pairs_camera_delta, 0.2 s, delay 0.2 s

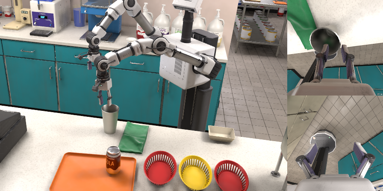R -313 -145 2053, -6 88 47, -59 -41 69, 96. L -203 37 1725, 3 90 43, -92 -15 36, 36. Camera 1904, 6 -88 -47

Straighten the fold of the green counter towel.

R: position x=+1 y=-1 z=+0 rotation rx=+0.0 ry=-0.1 rz=+0.1 | L: position x=+96 y=-3 z=+8 rotation rx=+1.0 ry=-4.3 rz=-0.3
